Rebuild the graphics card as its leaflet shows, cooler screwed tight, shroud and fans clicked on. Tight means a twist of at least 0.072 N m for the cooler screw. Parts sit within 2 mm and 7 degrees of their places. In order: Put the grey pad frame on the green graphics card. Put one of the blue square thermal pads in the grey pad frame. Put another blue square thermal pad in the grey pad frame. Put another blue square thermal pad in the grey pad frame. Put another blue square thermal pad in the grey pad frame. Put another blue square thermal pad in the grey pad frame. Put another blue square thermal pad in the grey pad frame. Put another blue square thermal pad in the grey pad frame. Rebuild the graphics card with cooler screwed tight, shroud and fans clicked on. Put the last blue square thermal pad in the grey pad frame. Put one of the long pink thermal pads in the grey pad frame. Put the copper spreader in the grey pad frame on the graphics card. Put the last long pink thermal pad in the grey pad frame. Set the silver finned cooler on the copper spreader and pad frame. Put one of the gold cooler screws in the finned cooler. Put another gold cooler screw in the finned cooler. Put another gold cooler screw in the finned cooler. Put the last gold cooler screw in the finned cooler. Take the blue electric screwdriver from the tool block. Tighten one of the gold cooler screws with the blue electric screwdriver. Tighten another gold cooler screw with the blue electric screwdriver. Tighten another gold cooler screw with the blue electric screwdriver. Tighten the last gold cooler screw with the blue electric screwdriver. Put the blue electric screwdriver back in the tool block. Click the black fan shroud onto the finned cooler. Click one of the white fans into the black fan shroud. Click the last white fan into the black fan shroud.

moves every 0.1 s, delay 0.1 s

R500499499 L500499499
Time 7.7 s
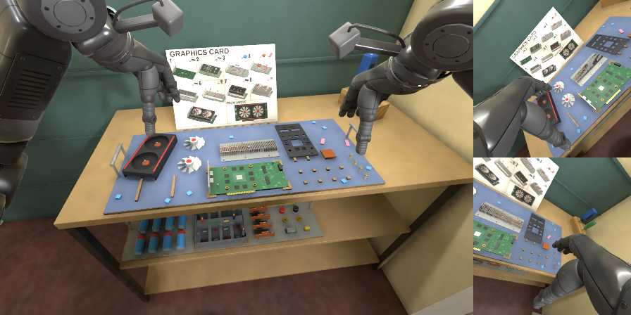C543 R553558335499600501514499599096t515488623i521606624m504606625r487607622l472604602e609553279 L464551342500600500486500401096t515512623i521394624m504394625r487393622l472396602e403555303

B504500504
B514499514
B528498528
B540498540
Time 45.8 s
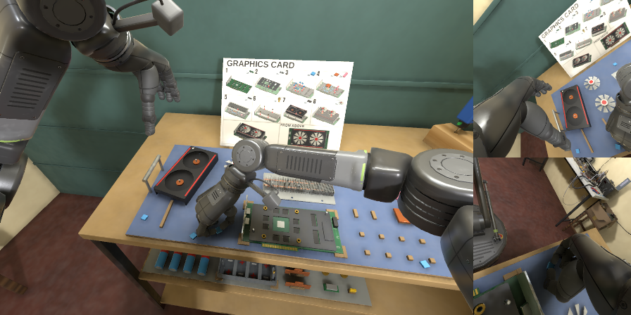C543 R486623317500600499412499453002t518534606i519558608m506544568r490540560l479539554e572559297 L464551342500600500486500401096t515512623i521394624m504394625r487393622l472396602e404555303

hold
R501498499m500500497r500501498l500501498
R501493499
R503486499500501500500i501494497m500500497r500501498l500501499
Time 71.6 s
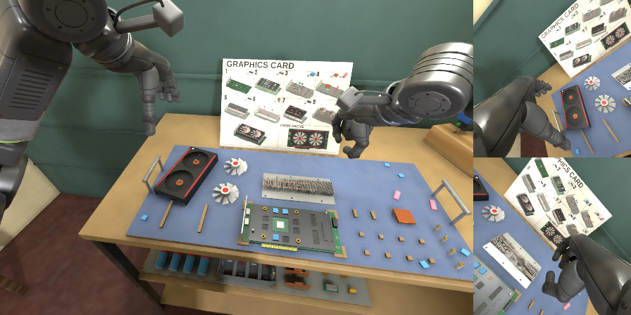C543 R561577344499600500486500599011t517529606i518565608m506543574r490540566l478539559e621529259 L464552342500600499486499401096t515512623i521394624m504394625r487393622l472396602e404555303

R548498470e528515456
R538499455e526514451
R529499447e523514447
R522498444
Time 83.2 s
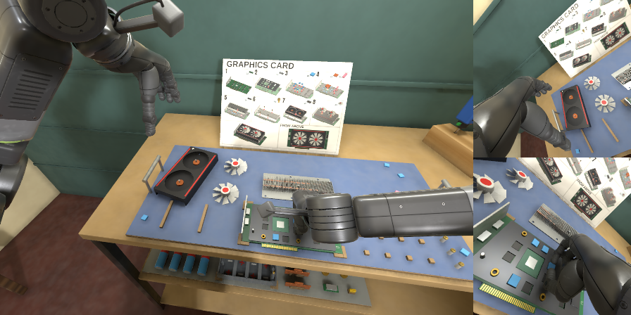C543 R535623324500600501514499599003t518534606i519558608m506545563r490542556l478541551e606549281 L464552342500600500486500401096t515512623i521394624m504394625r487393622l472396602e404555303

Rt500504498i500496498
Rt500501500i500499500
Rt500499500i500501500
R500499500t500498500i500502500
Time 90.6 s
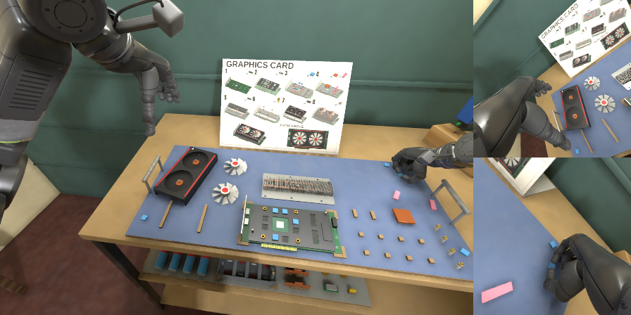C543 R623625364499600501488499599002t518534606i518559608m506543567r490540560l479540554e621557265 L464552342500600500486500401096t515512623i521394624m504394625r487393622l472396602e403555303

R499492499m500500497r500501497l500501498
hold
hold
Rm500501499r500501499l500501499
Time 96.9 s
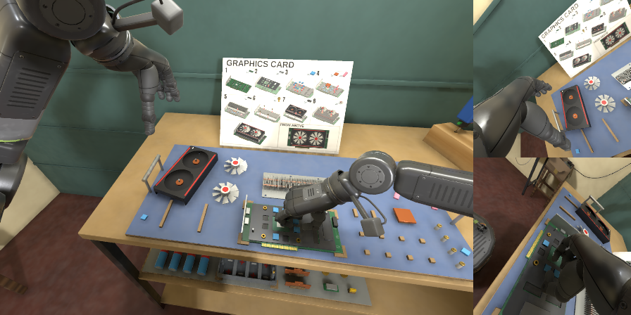C543 R534618317499600499401499515010t518529607i518564607m506544569r490542560l478540554e618554270 L464551342500600500486500401096t515512623i521394624m504394625r487393622l472396602e404555303

Rm500499505r500499505l500500502
Rr500500502
Rr500500502l500500502
Rl500500502 Lm500501500
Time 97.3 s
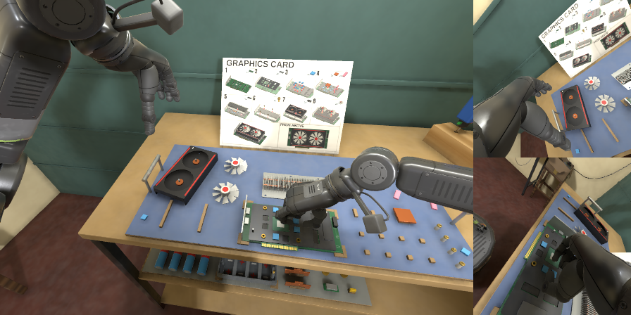C543 R534618317499600499401499515010t518529606i518564607m506543574r490541565l478539558e618554270 L464551342500600500486500401096t515512623i521394624m504394625r487393622l472396602e404555303

Li498500500m500515500r500508501l500501501
Li496500500m500547485r500538496l502520507
Rl501500501 Li495500500m501555465r502563471l505552498
Lm502542453r502554450l507562471
Li498500500m502518464r502527451l505541452
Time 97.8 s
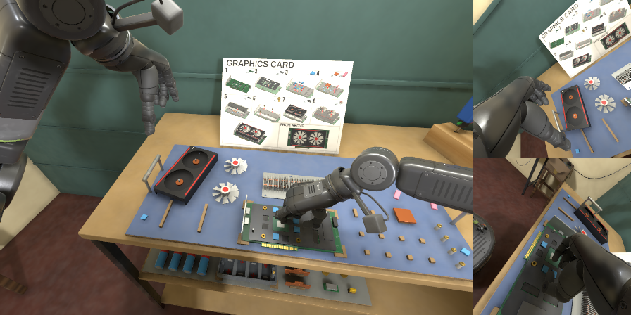C543 R534618317499600499401499515010t518529606i518564607m506543574r490541566l479539559e618554270 L464551342500600500486500401076t515512623i517395624m505447601r488447606l475434607e404555303

Lr501505473l502514464
Ll500500482
Lr501500498
R500497499 L499495498t500495501i500505501r500499498
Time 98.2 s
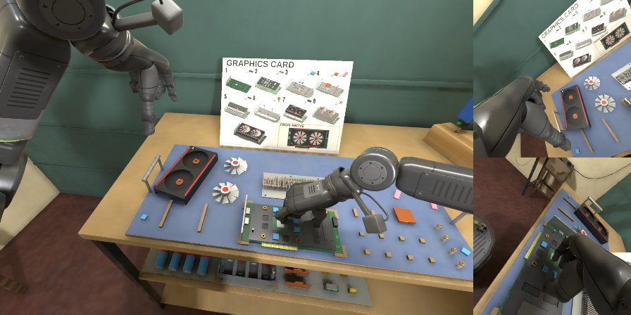C543 R534618317499600499401499515010t518529606i518564607m506543574r490541566l479539560e618554270 L464551342500600500486500401071t515512623i516395624m506457575r490460568l478461562e404555303

R500494499 L497487497500501500500t500489501i500511501e497488498
R501486498 L489484503t500488501i500511501e487482492
R503477498500502500500 L477489514500502500500t500489500i499512496e476482484
R508468496500506499500 L476496517500503500500t500490494i500513487e477488484
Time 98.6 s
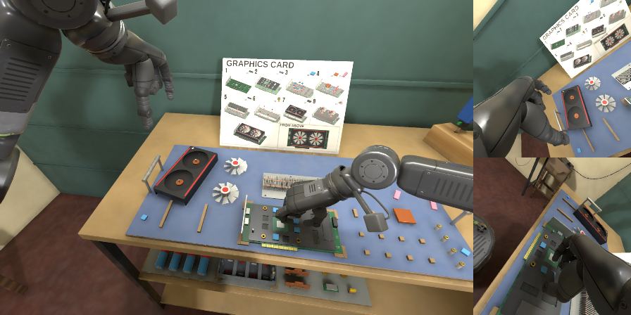C543 R534615317499600500401499515010t518529606i518564607m506543574r490541566l479539560e618552269 L461547343499600500485499401054t515501624i516406625m506457575r490459566l478461560e399550300

R516461495500511499500 L486499510500504500500t500488487i501514483e485492489
R528461491500515500500 L500500494501504500500t500489483i501511487e490493492
R541466487500518501500 L508499478501504500500t501491487i501510494e487489489
R549475483500519500500 L499505470501504500500t501489494i501510499e478494481
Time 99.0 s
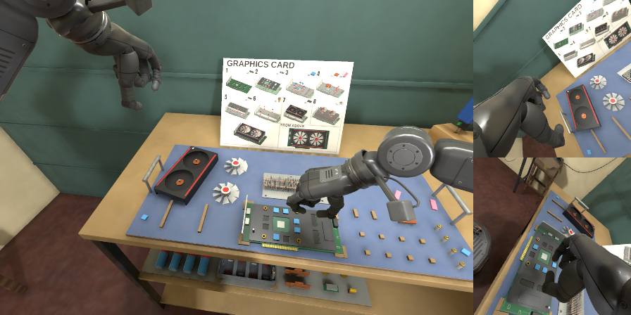C543 R542601315499600500405499531010t518529606i518564607m506543574r490541566l479539560e626545257 L457547345499600500480499402030t516486610i516424608m506457575r490459566l478461560e394546296

R553483481500519500500 L478516471500504500500t501489498i501505500e467507470
R554491480500519500500 L463530477500504499500t501490499i501505500e460517459
R555497481499519500500 L462541483499504499500t499501499i500502499m500500499l501500499
R553499482499518499500 L470548487499504500500t500497498i501508497m500500497r500500498l501499498
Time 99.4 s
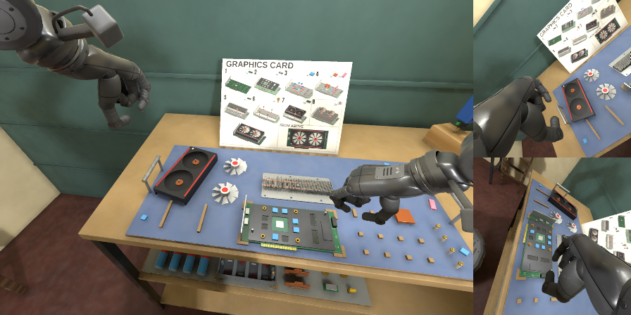C543 R563595309498600501416498555010t518529606i518564607m506543574r490541566l479539560e635546235 L449556335500600500475500403014t517474606i517432608m506457575r490459566l478461560e379551282

R551499483499517499500 L478552490500504500500t500502500i500502500m500499500r500501500l500500499
R542501486500515499500 L484554492500504500500t501498501m500500501r500500501
R531505490500511500500 L486556494500504500500t501500501i500500501r500500501
R518506495500507500500 L489558496500504500500t501492498i502508497m500500498r500499498l501499499
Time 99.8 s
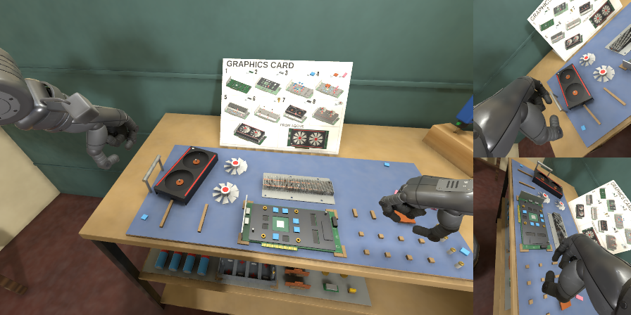C543 R582596303499600501432499573010t518529606i518564607m506543574r490541566l479539560e637550219 L440580331500600500469500405013t517474607i518435607m506457574r490460566l478461559e370556265

R508504499 L491559497500504500500t500498500i500499500m500499500r500500501l501500501
L494559497500503500500i499497501m500500501r500500501
R500500500 L495558498500502500500l500500501
L497554499
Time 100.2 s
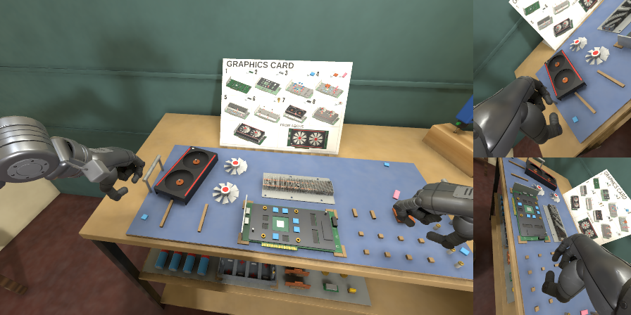C543 R584597302499600501434499575010t518529606i518564607m506543574r490541566l479539560e637551217 L437600330499600500465499406010t517471606i518435607m506456574r490460566l479461560e367557257

L498548499
L499538500
L500528500
L501517500
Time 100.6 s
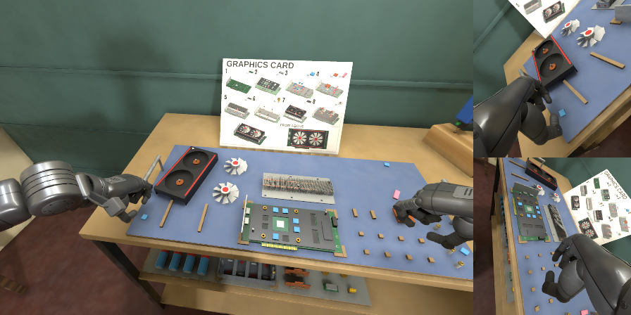C543 R584597302499600500434499575010t518529606i518564607m506543574r490541566l479539560e637551217 L437619330499600499464499407011t517472607i517434608m506457575r490460566l479461560e367560257

hold
L500501500
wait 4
L499498500
hold
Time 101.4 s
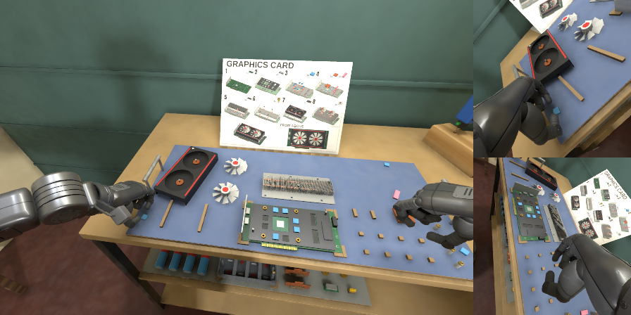C543 R584597302499600500434499575010t518529606i518564607m506543574r490541566l479539560e637551217 L437621330499600500464499407011t517472607i517434608m506457575r490460566l479461560e367561257

hold
hold
L501505501500501499500
L501511501500502499500
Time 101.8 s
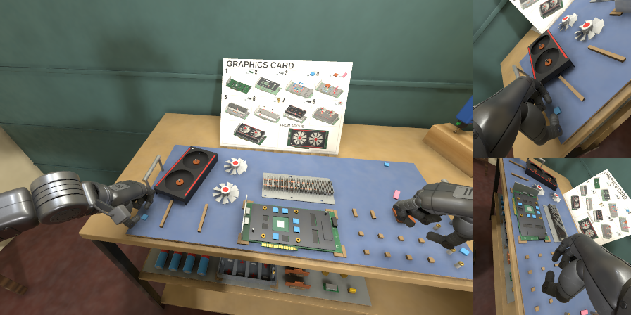C543 R584597302499600501434499575010t518529606i518564607m506543574r490541566l479539560e637551217 L437622330500600500464500407011t517472607i517434608m506457575r490460566l479461560e367561257

L500512501
L500508500
L500504500
L500503500
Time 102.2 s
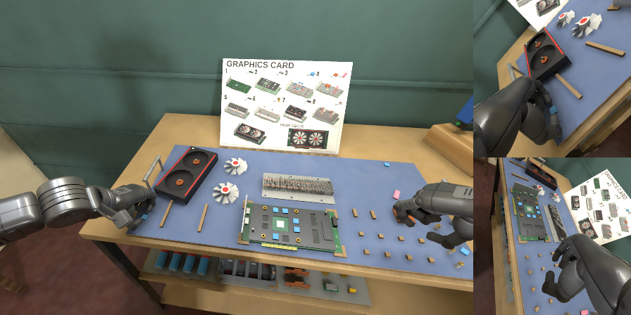C543 R584597302499600500434499575010t518529606i518564607m506543574r490541566l479539560e637551217 L437626330500600500463500407011t517472607i517434608m506457575r490460566l479461560e367562258

L500501500
hold
Lt500497500i500502501
Lt500495500i500504501
Li500505500
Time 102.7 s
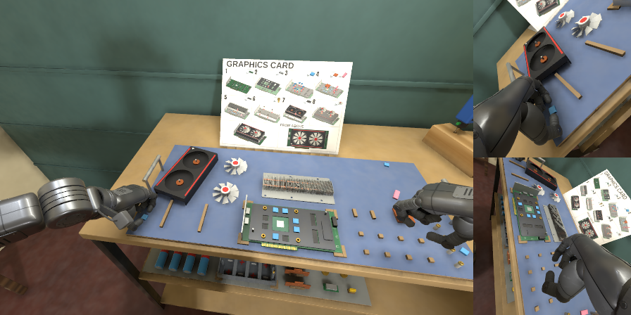C543 R584597302499600501434499575010t518529606i518564607m506543574r490541566l479539560e637551217 L437626331500600500463500407009t517470607i517435608m506457575r490460566l479461560e367562258

Li500505500
Lt500498500i500505500
Li500505500
Lt500498500i500505500
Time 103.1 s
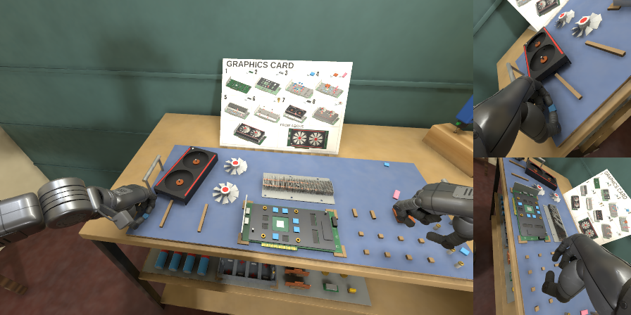C543 R584597302499600500434499575010t518529606i518564607m506543574r490541566l479539560e637551217 L437626331500600500463500407003t517467607i518440608m506457575r490460566l479461560e367562258

Lt500501499i500501499
L499500498t501499498i501503498m500500498r500500498l500500499
L499499498t501496497i501504497m500500497r500500497l501500497
L500496499t501496498m500500497
